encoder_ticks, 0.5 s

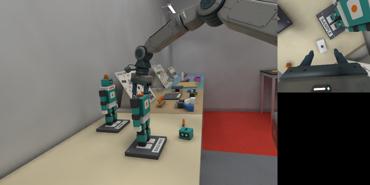R joints 38 56 29 66 -22 53 -82, 704 -248 141, 20 3 -98, 93 -33 18, 70. Torso joints 466. Base. Camera 262 520 321, 49 -85 -17, -87 -48 -9
2477,2686,2379,2796,1793,2653,1120,70,466,0,0,2048

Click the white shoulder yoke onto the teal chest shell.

2401,2855,2350,2557,1734,2834,972,70,466,0,0,2048
